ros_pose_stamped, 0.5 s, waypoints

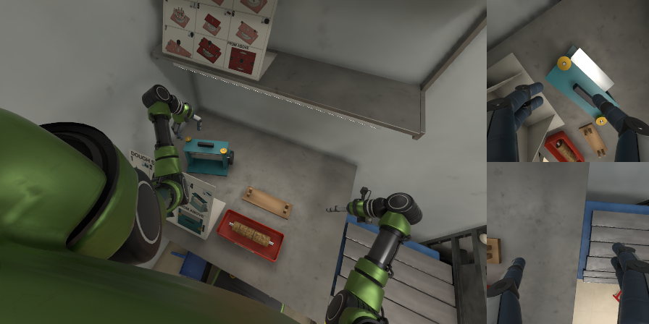R 518 -238 1003, 17 0 -98, 17 -98 3, 126, tips 0 -75 146, 12 74 147, -12 74 147. L 544 525 1102, 1 0 -100, 83 -56 0, 74, tips 0 46 145, 12 -45 147, -12 -45 147. Base. Head 26 57. Camera 97 32 1808, 49 23 -84, 44 -90 0
right_pose: {position: {x: 0.5176, y: -0.2385, z: 1.0035}, orientation: {x: 0.992, y: 0.087, z: 0.087, w: 0.008}}
right_gripper: {position: 0.1261}
right_thumb: {thumb_x: 0.0000, thumb_y: -0.0749, thumb_z: 0.1456}
right_index: {index_x: 0.0115, index_y: 0.0736, index_z: 0.1467}
right_middle: {middle_x: -0.0115, middle_y: 0.0736, middle_z: 0.1467}
left_pose: {position: {x: 0.5439, y: 0.5246, z: 1.1021}, orientation: {x: 0.883, y: 0.469, z: 0.003, w: 0.000}}
left_gripper: {position: 0.0736}
left_thumb: {thumb_x: 0.0000, thumb_y: 0.0460, thumb_z: 0.1455}
left_index: {index_x: 0.0115, index_y: -0.0447, index_z: 0.1469}
left_middle: {middle_x: -0.0115, middle_y: -0.0448, middle_z: 0.1466}
base: {forward: 0.0000, left: 0.0000, turn_left: 0.000}
head: {pan: 0.451, tilt: 0.999}

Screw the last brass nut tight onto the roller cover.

right_pose: {position: {x: 0.5178, y: -0.2390, z: 1.0033}, orientation: {x: 0.992, y: 0.087, z: 0.088, w: 0.007}}
left_pose: {position: {x: 0.5362, y: 0.4099, z: 1.1239}, orientation: {x: 0.901, y: 0.434, z: 0.000, w: 0.002}}
left_gripper: {position: 0.0981}
left_thumb: {thumb_x: 0.0000, thumb_y: 0.0603, thumb_z: 0.1456}
left_index: {index_x: 0.0115, index_y: -0.0590, index_z: 0.1470}
left_middle: {middle_x: -0.0115, middle_y: -0.0591, middle_z: 0.1467}
head: {pan: 0.448, tilt: 0.999}
